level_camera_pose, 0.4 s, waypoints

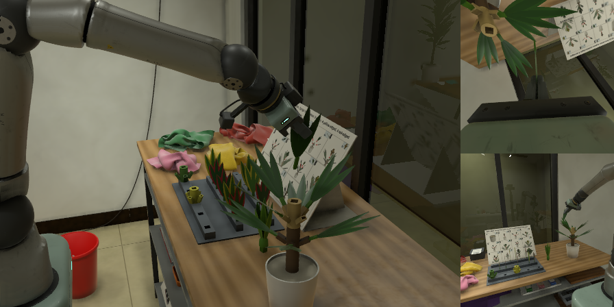R 140 315 920, 60 66 44, -29 -34 90, 2. Base. Camera 703, -1 37 93, 100 2 0
R535579480560566544471466590002 B500500500

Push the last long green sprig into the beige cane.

R544588447548559564467444576000
